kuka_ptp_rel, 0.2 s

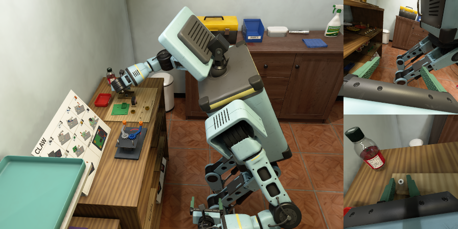R joints 111 33 -104 62 -136 94 116, 654 -461 881, 12 -79 -60, -99 -16 0, 31. L joints -16 32 20 109 -69 96 -107, 166 287 753, -8 -96 -27, -100 8 1, 110. Torso joints 404. Base. Camera 260 990 1839, 5 -77 -63, -100 -2 -4

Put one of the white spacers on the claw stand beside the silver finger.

R: PTP_REL {A1 -0.16, A2 0.01, A3 -0.03, A4 -0.05, A5 -0.12, A6 -0.14, A7 0.22}
R: GRIP(32.2)
